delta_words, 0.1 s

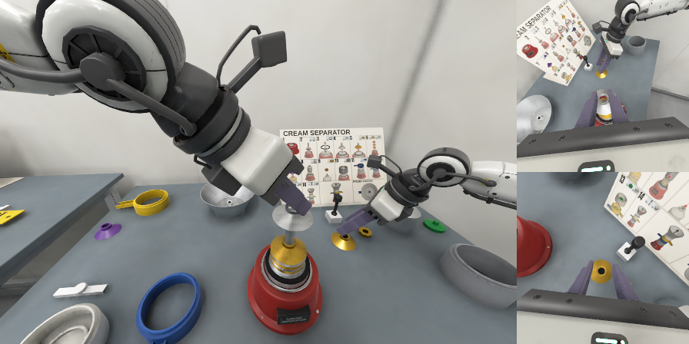R 255 366 369, -31 89 34, 73 0 68, 46. L 60 174 231, 56 74 36, 54 0 -84, 26. Base. Camera 1207, 0 46 89, 100 0 0

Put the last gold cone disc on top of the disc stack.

R down 17 L down 15 away 2 close 10 B500500500
